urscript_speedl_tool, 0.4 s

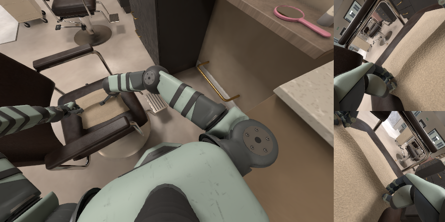R -328 611 396, -1 100 1, -62 -1 79, 2, tips 13 35 102, 17 50 105, 3 49 104, -11 46 102. L -524 613 286, 0 100 2, 50 2 -87, 0, tips 14 -35 102, 18 -49 105, 3 -47 104, -10 -45 102. Camera 632, 0 90 43, 100 0 0

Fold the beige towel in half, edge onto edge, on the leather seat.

speedl(in_tool([0.001, -0.001, -0.086, 0.00, 0.00, 0.00]), a=5) # right
rq_move(255) # right
set_thumb([0.000, 0.000, 0.000]) # right
set_index([0.000, 0.000, 0.000]) # right
set_middle([0.000, 0.000, 0.000]) # right
set_ring([0.000, 0.000, 0.000]) # right
speedl(in_tool([0.002, -0.001, -0.084, 0.00, 0.00, 0.00]), a=5) # left
rq_move(255) # left
set_thumb([-0.001, -0.005, -0.001]) # left
set_index([-0.001, 0.004, -0.001]) # left
set_middle([0.001, 0.005, -0.001]) # left
set_ring([0.000, 0.003, 0.000]) # left
